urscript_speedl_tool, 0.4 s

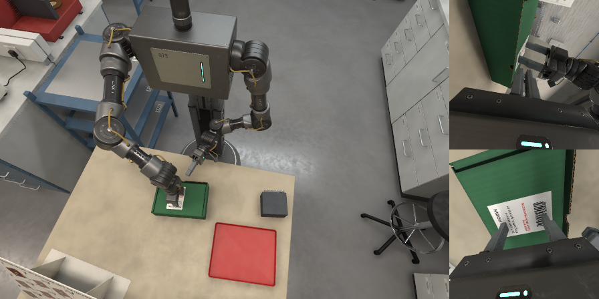R -224 1086 290, 0 100 -3, 7 3 100, 70. L -179 1068 403, -49 16 -86, -1 -99 -17, 6. Base. Camera 2036, 0 89 45, 100 0 0

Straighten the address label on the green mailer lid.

speedl(in_tool([0.042, 0.001, 0.000, 0.00, 0.00, 0.00]), a=5) # right
rq_move(92) # right
speedl(in_tool([0.000, 0.000, 0.000, 0.00, 0.00, 0.00]), a=5) # left
rq_move(236) # left
set_base([0.000, 0.000, 0.000])
